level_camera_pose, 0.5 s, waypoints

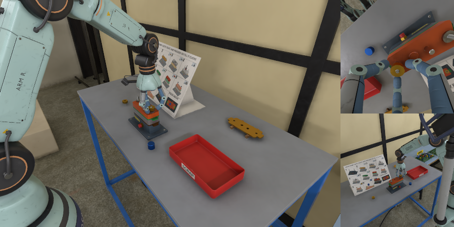R -94 441 752, 0 100 0, 49 0 87, 38, tips 0 -27 147, 24 14 147, -23 14 147. Base. Camera 568, -2 53 85, 100 4 0
R476610438500600500549500587038t500500500i500500500m500500500 B500500500

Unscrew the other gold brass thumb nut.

R476610438500600501599500486038
